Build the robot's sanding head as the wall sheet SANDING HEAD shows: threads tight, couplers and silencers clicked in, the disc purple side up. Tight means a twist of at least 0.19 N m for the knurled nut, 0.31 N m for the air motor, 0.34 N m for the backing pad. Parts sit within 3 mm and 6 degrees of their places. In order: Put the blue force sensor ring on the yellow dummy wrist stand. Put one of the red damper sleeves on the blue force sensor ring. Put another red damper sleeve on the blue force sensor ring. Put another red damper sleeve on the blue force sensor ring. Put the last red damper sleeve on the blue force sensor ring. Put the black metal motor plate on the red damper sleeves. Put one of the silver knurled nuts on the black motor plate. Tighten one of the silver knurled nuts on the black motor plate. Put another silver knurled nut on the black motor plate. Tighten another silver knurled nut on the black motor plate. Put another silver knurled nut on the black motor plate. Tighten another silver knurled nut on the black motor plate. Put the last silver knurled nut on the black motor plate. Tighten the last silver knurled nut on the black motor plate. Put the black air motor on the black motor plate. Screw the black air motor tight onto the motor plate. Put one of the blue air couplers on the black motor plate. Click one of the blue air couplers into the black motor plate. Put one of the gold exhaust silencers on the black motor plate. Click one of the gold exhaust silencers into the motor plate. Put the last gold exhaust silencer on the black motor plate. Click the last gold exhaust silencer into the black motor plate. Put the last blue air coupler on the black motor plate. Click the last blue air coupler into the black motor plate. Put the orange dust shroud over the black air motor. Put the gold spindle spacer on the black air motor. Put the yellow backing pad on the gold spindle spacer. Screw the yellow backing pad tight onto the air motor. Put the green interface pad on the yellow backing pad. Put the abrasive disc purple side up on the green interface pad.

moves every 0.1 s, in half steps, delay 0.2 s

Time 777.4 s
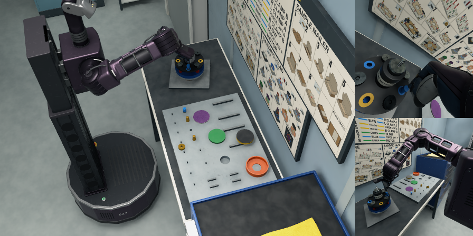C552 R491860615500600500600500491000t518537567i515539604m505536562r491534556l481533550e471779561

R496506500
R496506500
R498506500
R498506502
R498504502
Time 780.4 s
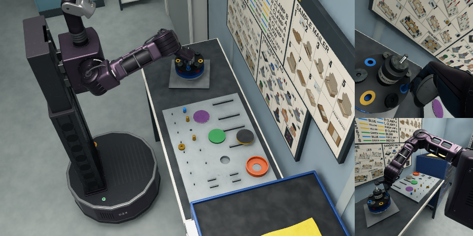C552 R490862615501600501600499491000t518537567i515539604m505536562r491534556l481533550e472781561

hold
Ri499504501
Ri499504501
Ri499505501
Ri499507502
Ri499504501
R496518502i499508502
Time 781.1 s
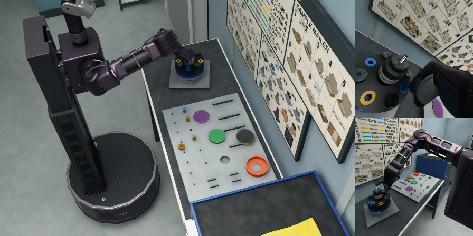C552 R490862615501600501600499491000t518537567i514540604m505536562r491534556l481533550e472781561

Ri499503501
R498512502i500501501
R498508502i500500501
R500502502i500499500
R500498502i500501500
R502494504i500499499
R502490504i500498499
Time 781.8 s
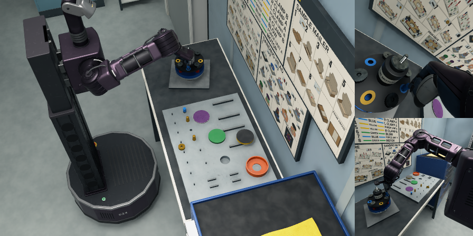C552 R490862615500600500600500491000t518537567i515540604m505536562r491534556l481533550e472781561

R502490502i500499500
Ri500501501
hold
hold
Rt499500502i499503501
